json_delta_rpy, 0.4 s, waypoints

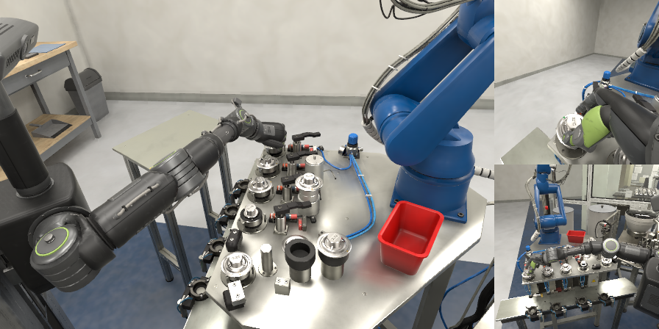R 709 151 230, 32 55 -78, 87 -50 0, 30, tips 16 19 113, 17 80 113, 6 50 71, -12 46 64, -26 44 58. Camera 170 -698 808, 37 74 -56, 86 -50 -9

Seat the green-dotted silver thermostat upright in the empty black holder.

{"arm": {"position": {"x": -0.2, "y": -0.2, "z": -4.0}, "rotation": {"roll": -0.1, "pitch": 0.0, "yaw": 0.0}, "grip": 0.34, "thumb": {"thumb_x": 0.0, "thumb_y": 2.0, "thumb_z": 0.0}, "index": {"index_x": -0.2, "index_y": -1.1, "index_z": 0.1}, "middle": {"middle_x": 0.0, "middle_y": -0.8, "middle_z": -0.1}, "ring": {"ring_x": 0.0, "ring_y": 0.0, "ring_z": -0.7}, "little": {"little_x": 0.0, "little_y": -0.2, "little_z": -0.8}}}
